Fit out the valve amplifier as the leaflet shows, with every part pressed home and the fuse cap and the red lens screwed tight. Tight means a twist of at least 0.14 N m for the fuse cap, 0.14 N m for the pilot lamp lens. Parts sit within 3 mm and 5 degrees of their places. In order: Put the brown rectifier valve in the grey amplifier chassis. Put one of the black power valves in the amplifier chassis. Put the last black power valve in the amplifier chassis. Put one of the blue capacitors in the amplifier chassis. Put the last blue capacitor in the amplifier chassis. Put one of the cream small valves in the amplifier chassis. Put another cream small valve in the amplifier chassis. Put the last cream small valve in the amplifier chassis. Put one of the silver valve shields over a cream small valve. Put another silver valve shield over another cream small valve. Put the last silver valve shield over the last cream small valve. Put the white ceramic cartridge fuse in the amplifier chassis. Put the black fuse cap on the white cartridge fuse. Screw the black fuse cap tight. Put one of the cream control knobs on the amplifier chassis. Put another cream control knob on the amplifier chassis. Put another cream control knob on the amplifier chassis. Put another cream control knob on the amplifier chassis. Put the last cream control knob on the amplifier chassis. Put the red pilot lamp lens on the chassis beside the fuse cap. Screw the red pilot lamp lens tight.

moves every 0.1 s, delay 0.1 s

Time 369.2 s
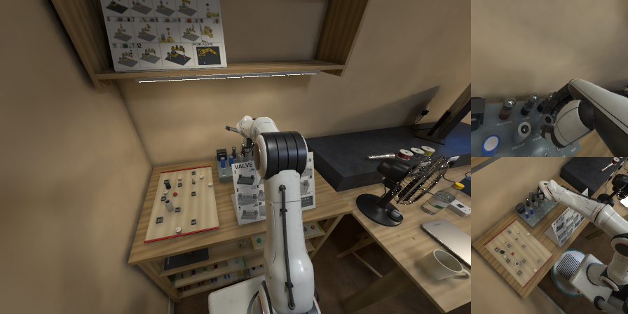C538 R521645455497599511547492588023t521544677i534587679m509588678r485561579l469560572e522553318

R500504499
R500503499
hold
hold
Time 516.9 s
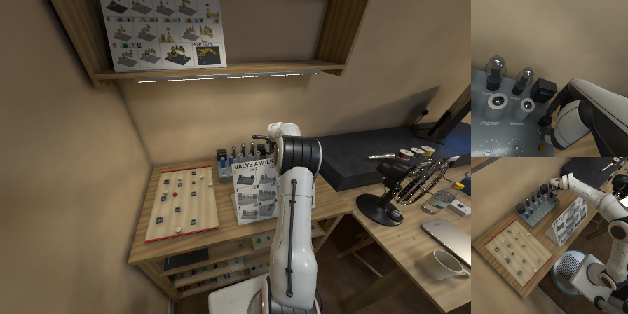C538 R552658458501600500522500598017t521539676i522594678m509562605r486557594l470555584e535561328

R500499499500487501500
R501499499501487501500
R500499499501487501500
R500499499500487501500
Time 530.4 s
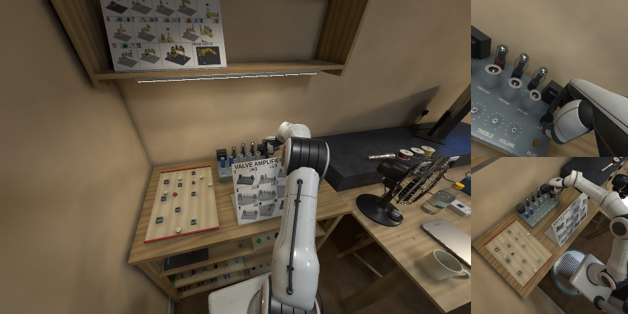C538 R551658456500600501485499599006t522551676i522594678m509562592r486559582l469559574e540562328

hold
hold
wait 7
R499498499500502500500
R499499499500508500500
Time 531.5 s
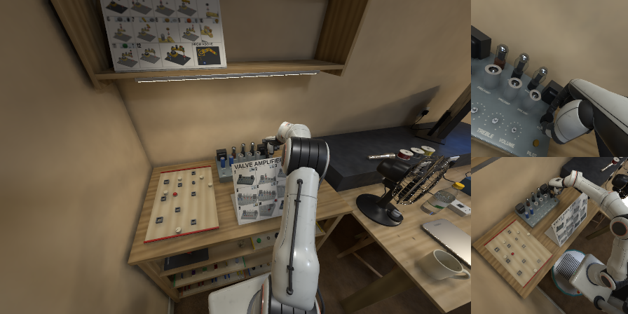C538 R551658456500600500485500599007t522551676i522594678m509564589r486560580l469559573e540562328

R500499499500512500500
R500498499500513499500
R500499498500513499500
R500498499500514499500
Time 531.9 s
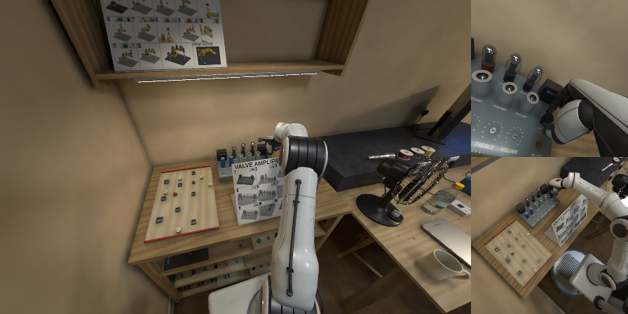C538 R551658456500600500502500600007t520551676i522594678m509564589r486560580l469559573e538561327

R500498499500514499500
R500499498500513499500t504510497r499501499
R500499499500512499500
R499499499500512499500
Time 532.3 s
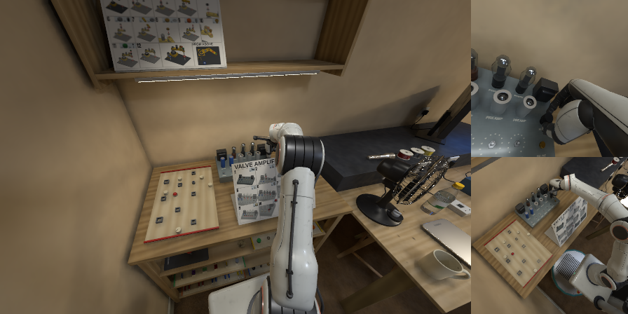C538 R551658456500600500522500598007t519551676i522594678m509564589r486561580l469559573e535559326

R499499499500512500500t505510497
R499499499500512500500
R500499499499512499500t507510497
R499499499499512499500
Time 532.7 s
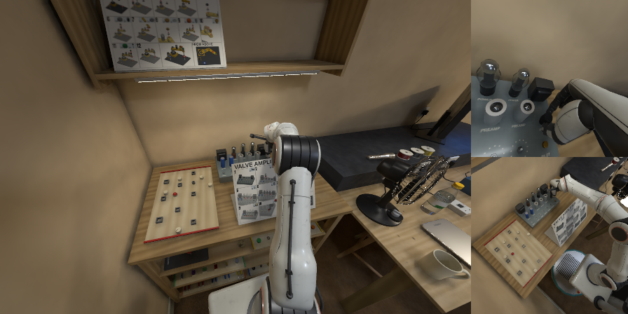C538 R551658457500600501539500592007t519551676i522593678m509564589r485561580l469559573e533559327

R498499499500513499500
R499499499500515500500t507510497i500491498
R499499499500518500500
R498498500500519499500
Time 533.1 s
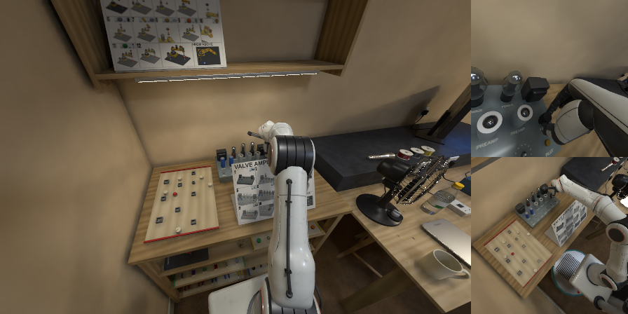C538 R551658457500600500555500584006t520551676i522592678m509564589r485561580l469559573e531560328

R498498500499520499500
R499499499499519500500
R499499499500517500500i501494499
R499499500500517499500t507509498
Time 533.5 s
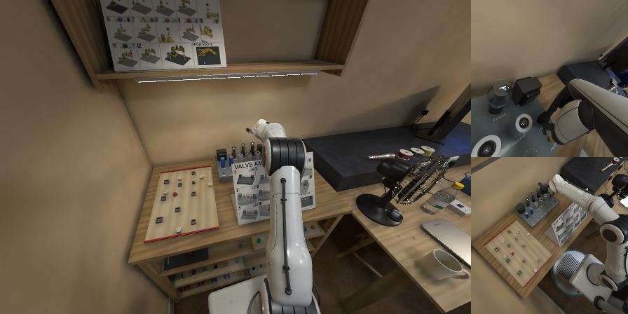C538 R552658456499600500578500562004t520551676i522590677m509564589r485561580l469559573e528564331

R499498499499516499500
R499499499499516500500i500496499
R499499499500516500500t507510497
R499499500500513500500t507509497
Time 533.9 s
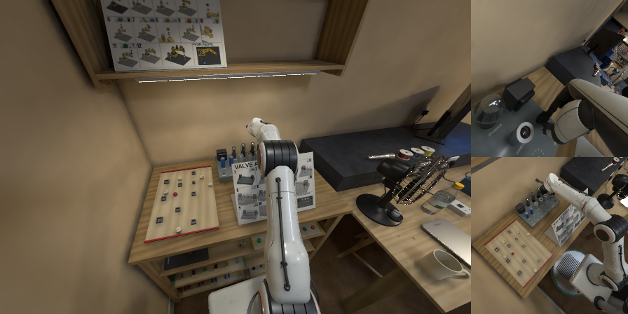C538 R552658455500600500591500541002t520552676i522588677m509564589r485561580l469559573e526568336

R499499501499507500500i500498499
hold
Rt507508498
R500498501
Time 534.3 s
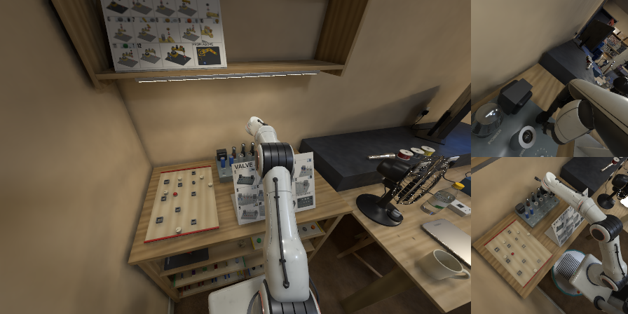C538 R552659455500600500595500532001t520553675i522587676m509564589r485561580l469559573e525572338

R500499499t504505499i500499500
Rt501501500i500499500l500501500
Rt500499500i500501500l500500501
Rt500498500i500502500l500499500
Rt501498500i500503500l501499500
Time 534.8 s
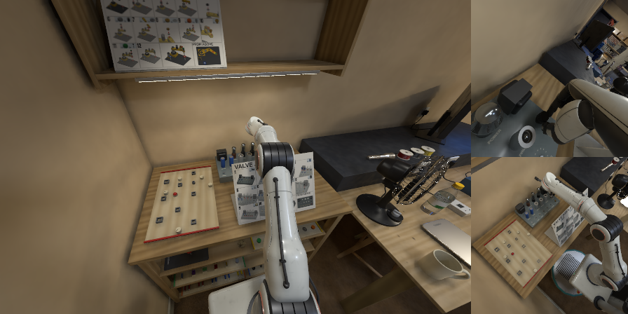C538 R552658455500600500595500532002t520552676i522587677m509564589r485561579l469560573e525571338

Rt501498500i500503500l501500500
Rt501498500
Rt501498500i500499500
Rt500499500i500497500
Rt500494500i499499500m500497504r500498505l501498503
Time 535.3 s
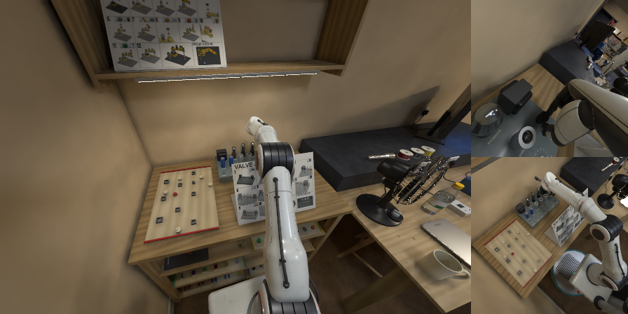C538 R552658455500600500595500532007t520549676i522591676m509564589r485561579l469559573e525572338

Rt500493501i499502501m500496507
Rt501493501m500499510r501497510l501497508
Ri500502501m500500507r500500506l501499505
Ri500501500r500500505
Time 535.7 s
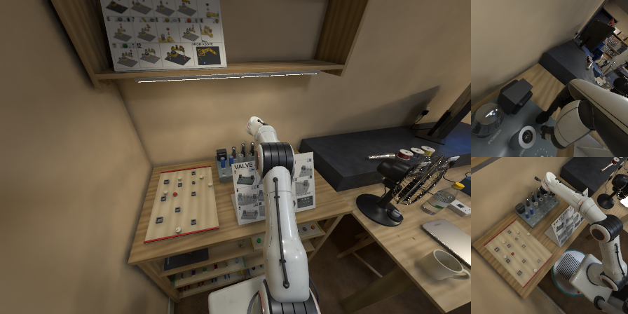C538 R552659455500600500595500532012t520543676i521591677m509560594r485559584l469557576e525572338

Rt500499500i500501500m499500503r500500503l500500502
Rm499500503r500500503l500500502
Rm500500503r500500503l500500502
Rm500500503r500499502l501500502
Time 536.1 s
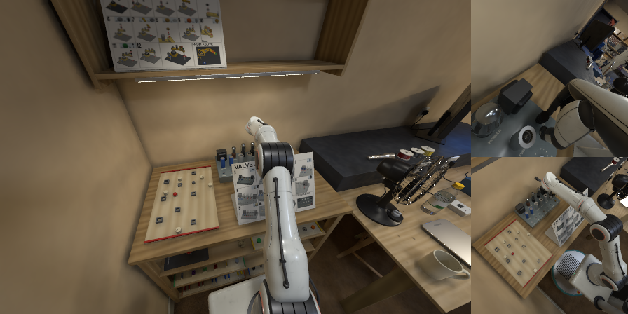C538 R552659455500600499595500532016t521540677i522593678m509561601r486558591l469556582e525572338

Rm500501503
Rr500499501l501499502
R500499499500498500500m500501502
R500499499500492500500
R500499500500486500500
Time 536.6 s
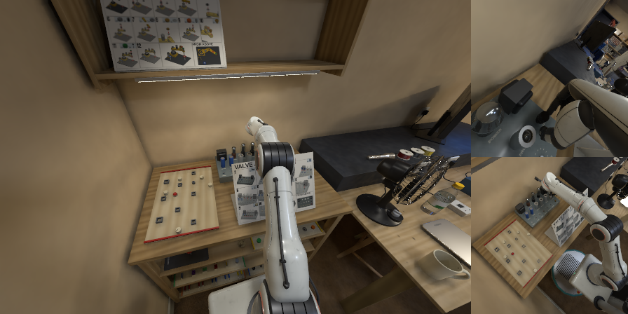C538 R552659455500600499594500535016t521540677i522594678m509561605r486557594l470555585e525571338

R499498500501484500500
R498499499501483500500
R499498499501484500500
R500498499501483501500
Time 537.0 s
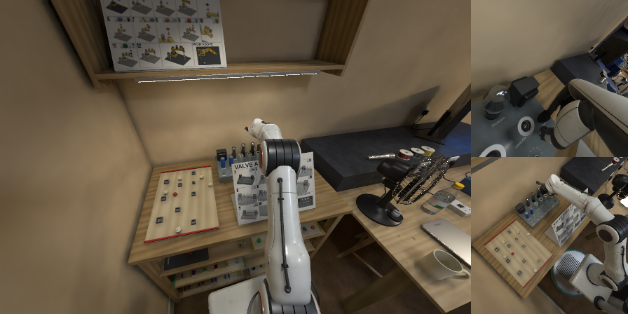C538 R551659455501600499583500556016t521540677i522594678m509561605r486557594l470555585e526566333

R499499499500482501500
R499499499500481500500
R498499499501481500500i500498500
R498498499501481501500i500497500
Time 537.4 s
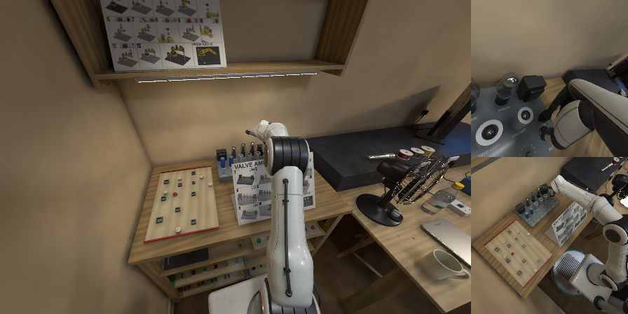C538 R551659455501600499564500577017t521540677i521596678m509561605r486557594l470555585e529562330

R499498499501483501500i500496500
R500499499501486501500i500494499
R499499499501488501500i501493499
R499499499500488501500
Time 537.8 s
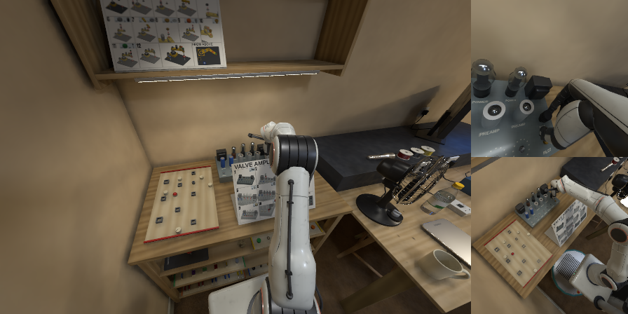C538 R551659455501600500546500589018t521540677i521597679m509561605r486557594l470555585e532559327

R499499498500488501500i501492498
R499499498500488501500
R499499498500488501500i501491498
R498499499500490501500
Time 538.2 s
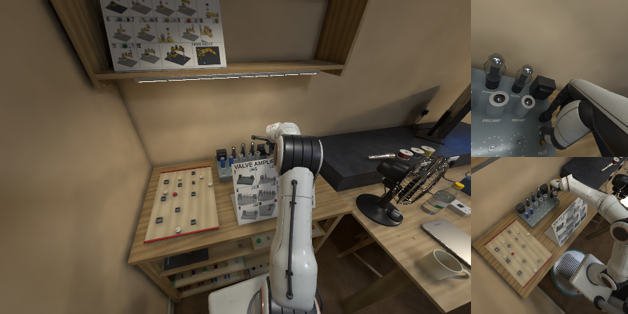C538 R551659455501600500529500596018t521540677i521597679m509561605r486557594l470555585e534559326

R496499498500494501500i502490498
R495499498i502490498
R500499499500501500500i502489498
hold
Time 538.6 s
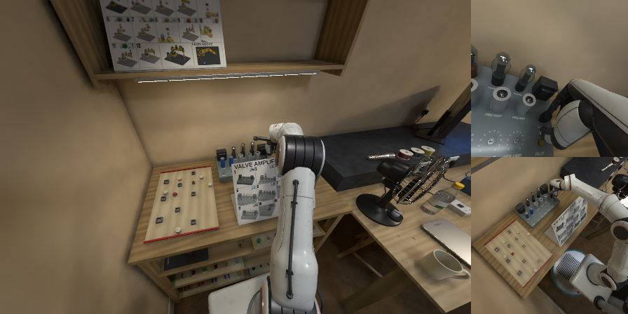C538 R552658455501600500520500598017t521540677i521596678m509561605r486557594l470555585e535559326

hold
Ri501490498
hold
R498499497500502500500
R498499497500510500500i502490497
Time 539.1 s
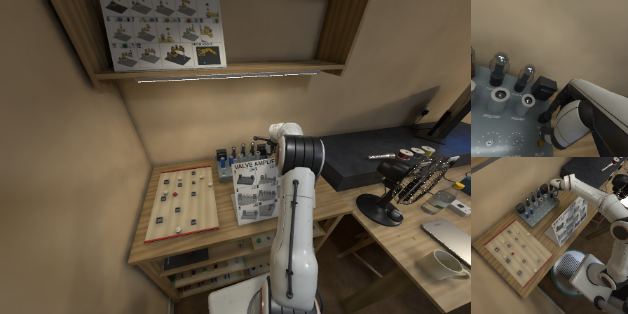C538 R552658456502600500521500598016t521540677i521594678m509561605r486557594l470555585e535559326

R498499497499517501500
R498499497499519500500
R499499498500519499500
R499499498500520499500
